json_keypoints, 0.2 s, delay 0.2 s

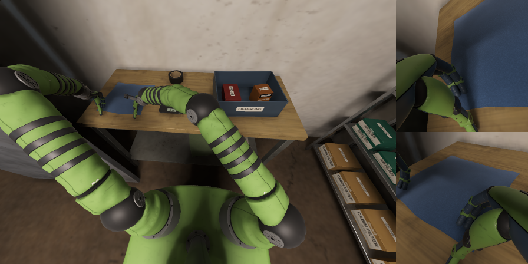R 582 447 21, -21 48 -85, 95 30 -7, 58, tips 14 4 146, 23 77 144, 7 78 143. L 596 675 19, -13 14 -98, -95 -30 8, 57, tips 15 -5 146, 23 -77 143, 6 -78 143. Camera 44 8 647, 56 4 -83, 7 -100 0
{"right": {"points": [608.0, 389.9, 123.1, 545.2, 435.6, 23.6, 619.7, 459.3, 18.3], "thumb": [14.5, 4.3, 145.8], "index": [22.9, 77.0, 143.7], "middle": [6.6, 78.1, 143.5]}, "left": {"points": [611.2, 657.4, 136.9, 558.9, 662.9, 22.3, 632.5, 686.4, 16.1], "thumb": [15.0, -4.8, 145.7], "index": [22.9, -76.8, 143.3], "middle": [5.9, -77.7, 143.5]}}

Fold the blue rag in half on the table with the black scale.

{"right": {"points": [551.0, 356.4, 126.7, 488.3, 377.2, 19.2, 557.2, 413.9, 14.6], "thumb": [14.5, 3.6, 145.7], "index": [23.0, 77.3, 143.7], "middle": [5.9, 77.7, 143.7]}, "left": {"points": [541.1, 609.8, 133.3, 489.7, 614.0, 18.0, 563.7, 640.2, 12.8], "thumb": [15.1, -3.5, 145.5], "index": [23.4, -78.7, 144.1], "middle": [5.9, -78.2, 143.6]}}
